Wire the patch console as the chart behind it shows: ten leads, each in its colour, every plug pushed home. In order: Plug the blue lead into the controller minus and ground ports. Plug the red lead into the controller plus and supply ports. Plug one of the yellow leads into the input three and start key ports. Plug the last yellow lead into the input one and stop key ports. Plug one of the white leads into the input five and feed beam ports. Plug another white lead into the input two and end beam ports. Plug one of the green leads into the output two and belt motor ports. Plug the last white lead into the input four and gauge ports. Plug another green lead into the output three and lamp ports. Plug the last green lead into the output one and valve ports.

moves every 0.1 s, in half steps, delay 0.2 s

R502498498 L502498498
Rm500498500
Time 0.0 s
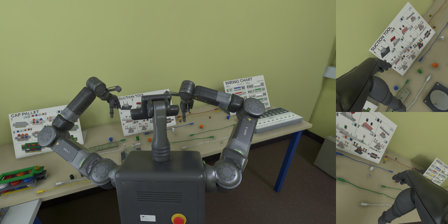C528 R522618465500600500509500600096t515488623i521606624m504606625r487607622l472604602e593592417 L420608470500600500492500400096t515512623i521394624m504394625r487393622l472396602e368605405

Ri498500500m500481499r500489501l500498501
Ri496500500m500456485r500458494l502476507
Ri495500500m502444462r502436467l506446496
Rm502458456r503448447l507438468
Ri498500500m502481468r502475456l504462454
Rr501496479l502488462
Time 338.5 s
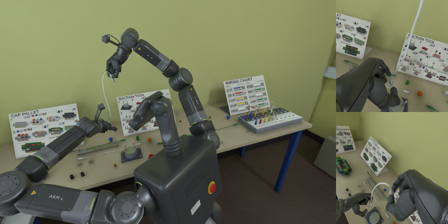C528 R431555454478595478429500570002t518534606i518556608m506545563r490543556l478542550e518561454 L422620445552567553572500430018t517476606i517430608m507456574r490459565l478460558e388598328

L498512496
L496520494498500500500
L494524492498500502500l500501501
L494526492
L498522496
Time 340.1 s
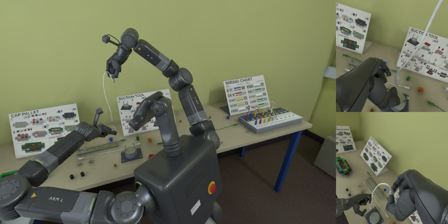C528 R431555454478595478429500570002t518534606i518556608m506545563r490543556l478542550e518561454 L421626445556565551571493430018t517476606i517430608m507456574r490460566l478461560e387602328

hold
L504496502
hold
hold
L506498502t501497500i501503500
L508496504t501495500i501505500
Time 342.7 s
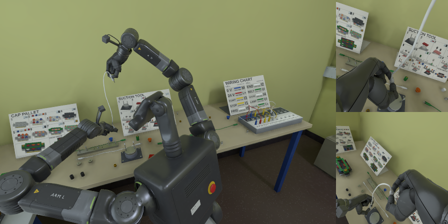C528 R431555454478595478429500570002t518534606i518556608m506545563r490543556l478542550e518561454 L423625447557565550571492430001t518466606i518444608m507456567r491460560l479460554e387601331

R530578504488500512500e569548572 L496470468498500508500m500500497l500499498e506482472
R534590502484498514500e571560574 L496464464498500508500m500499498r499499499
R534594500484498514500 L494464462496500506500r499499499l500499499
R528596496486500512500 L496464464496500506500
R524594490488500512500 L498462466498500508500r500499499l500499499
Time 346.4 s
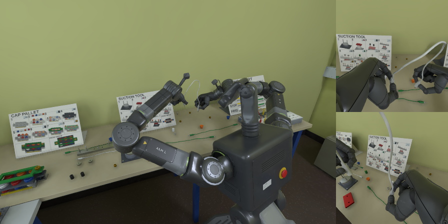C528 R547618482444577468451500587002t518534606i518556608m506545563r490543556l478542550e661597488 L525600470556577532549501413002t518466607i518444609m507455563r490457556l478458551e462588373

B499490495
B498479489
Lt499497498r500499500 B496468483
B494458478
B493450473
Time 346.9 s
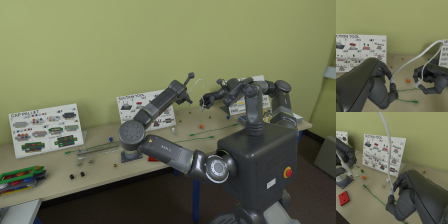C528 R554618485444577470454501589002t518534606i518556608m506545563r490543556l478542550e672598488 L532601473558576530546500411002t518466607i518444609m507455563r490457556l478458551e469588379

B492443470
B492438467
B491437466
B491435465
B491436466
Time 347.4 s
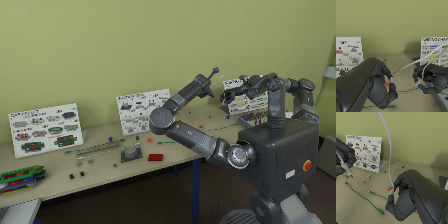C528 R593618498441577476463500593002t518534606i518556608m506545563r490543556l478542550e709598489 L570600489560576524537500407002t517466607i518444609m507455563r490457556l478458551e496588401

B491438467
B492443469
B493449472
B495458477
B496466482
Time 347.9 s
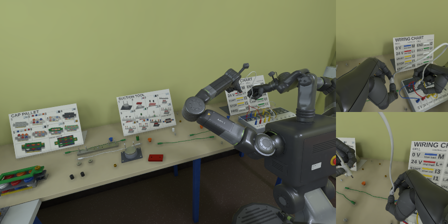C528 R641618508438577483475500597002t518534606i518556608m506545563r490543556l478542550e755598485 L617600502562576517525500403002t517466607i518444609m507455563r490457556l478458551e532588424

B497477488
B498488494
hold
hold
hold
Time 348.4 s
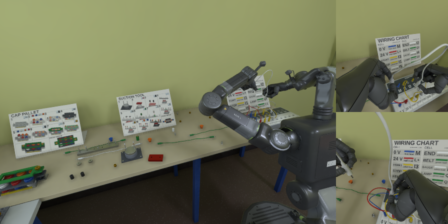C528 R664618511437577487480500598002t518534606i518556608m506545563r490543556l478542550e775597481 L640600506563577513520500402002t517466607i518444609m507455563r490457556l478458551e550588433

hold
hold
hold
hold
hold
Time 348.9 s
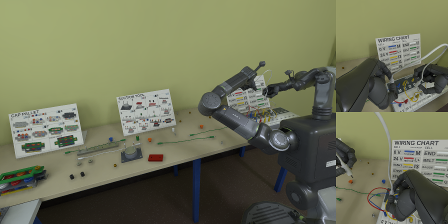C528 R664618511437577487480500598002t518534606i518556608m506545563r490543556l478542550e776598481 L639600506563576513520500402002t517466607i518444609m507455563r490457556l478458551e550588434

R520502504 L518510514500508502500
R544504512500502500500 L540522534502516502500
R568508522 L562534552502524504500
R578510523500502500500 L572538561502528504500
R584510525500504500500 L576542565504530504500e553518580
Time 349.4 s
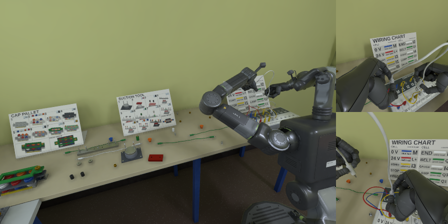C528 R669619513437577488481500598002t518534606i518556608m506545563r490543556l478542550e779600479 L644604511563577509512501401002t517466607i518444609m507455563r490457556l478458551e552589438

R584510523500504500500 L576542565504530504500e563518580
R582508523 L576542565504530504500
R582510525502504500500 L574546565504530504500
R582510525 L566556560504526504500
R582510523500504498500 L558566550504522504500i502507495
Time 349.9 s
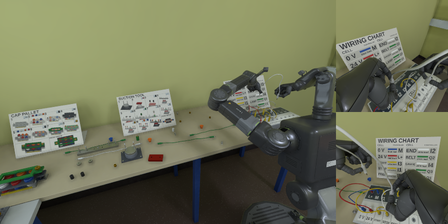C528 R692622519437577489484500599002t518534606i518556608m506545563r490543556l478542550e792609467 L665616528560580493484503401002t517466607i518444609m507455563r490457556l478458551e567594459

R580510523 L540574534502516502500
R580510523500504498500 L524580520502510500500e522546524
R578512523 L508584510e506540512
R576518523500502500500 L502584502e500538508
R564538520500502500500 L498584498e496542506
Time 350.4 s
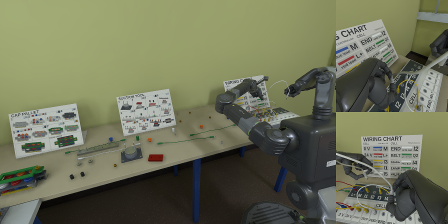C528 R714626526437577492487500599002t518534606i518556608m506545563r490543556l478542550e800617455 L676635538556582485468504405001t517466606i520444608m507455563r490457556l478458551e581607472

R550560514 L498580498e496540504
R528574508500502500500 L498566498e500534504
R512578502 L498548498t501495498i500506497e502524504
R502572498 L498532498
R498556496 L498524496
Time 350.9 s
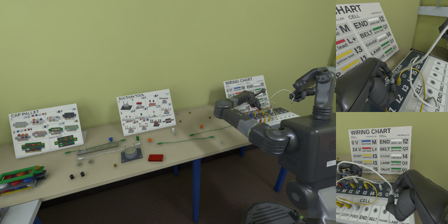C528 R727640531436577492488501599002t518534606i518556608m506545563r490543556l478542550e803621447 L677656538556582485468504405001t517466606i520444608m507455563r490457556l478458551e580617473

R498530498 L500512498
hold
hold
hold
hold
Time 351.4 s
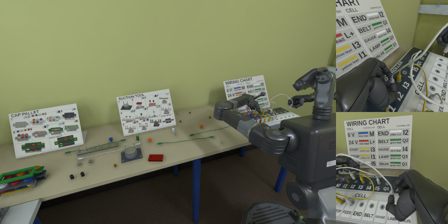C528 R727650531436577492489500599002t518534606i518556608m506545563r490543556l478542550e804623444 L677660538556582485469504405002t517466607i518444609m507455563r490457556l478458551e580619473

L498496498
R496494498 L496496498
hold
R496496496
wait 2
L498504498t501494497i502508496
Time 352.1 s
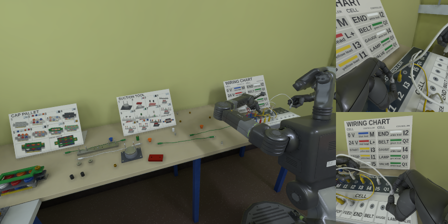C528 R727650531436577492489500599002t518534606i518556608m506545563r490543556l478542550e804623445 L676660538556582485469504405002t517466607i518444609m507455563r490457556l478458551e580619473

L498508496502502498500t501493496i502509495
L498510496
L498506498t501492496
L498504498
L500504498
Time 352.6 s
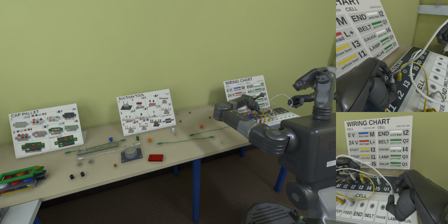C528 R727650530436577492489500599002t518534606i518556608m506545563r490543556l478542550e804623444 L676662538556581485468505405002t518466607i519444609m507455563r490457556l478458551e579621473

L500504498
L498502498
L498502498
hold
hold
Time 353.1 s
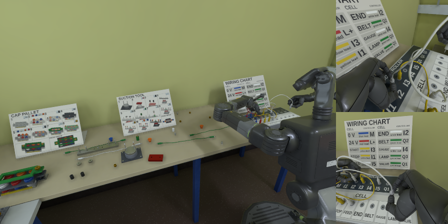C528 R727650530436577492489500599002t518534606i518556608m506545563r490543556l478542550e804623444 L676663538556581485468505405002t518466607i519444609m507455563r490457556l478458551e579622473

hold
Lt501490495i502511494
L500500498t501489494i502512493
L500502498
L500504500
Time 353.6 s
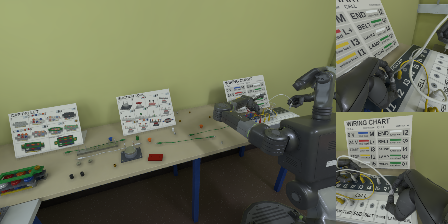C528 R727650530436577492489500599002t518534606i518556608m506545563r490543556l478542550e804623444 L676664538556581485468505405001t518466606i524445609m507455563r490457556l478458551e579622473

L498506498
L498506498
L498508496
L498508496
L498510498
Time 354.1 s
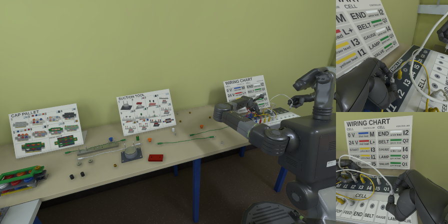C528 R727650530436577492489500599002t518534606i518556608m506545563r490543556l478542550e804623444 L676664538557581486468506405002t519467607i518444609m507455563r490457556l478458551e579622473

hold
hold
L498504496
hold
hold
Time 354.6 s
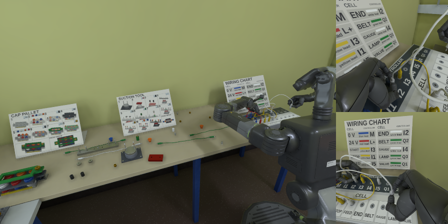C528 R727650530436577492489500599002t518534606i518556608m506545563r490543556l478542550e804623445 L676665538557581486468506405002t519467607i519444609m507455563r490457556l478458551e579623473

L498500496t499490495i502510494r500500501l500500501
L498496496t499495497i501503497m500501505r500501502l501502502
L498490498494500500500t499500500i500496499m500500506r500501505l501502507
L498482498490500500500t499502500i499493499m500502508r500502505l501502507
L500476496t499503501i499493500m499500507l500501506
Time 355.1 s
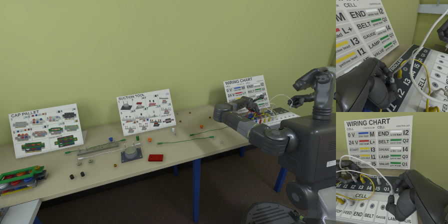C528 R727650531436577492489500599002t518534606i518556608m506545563r490543556l478542550e804623445 L676665538556581485468505405001t518466607i519444608m507456566r490457557l478459552e579623473

L500476496498500500500t499503499i499496500r500500502
L498486496t500501499i500499500m500500502r500500502
Lm500500501
Li500501500r500500502
Lr500500502
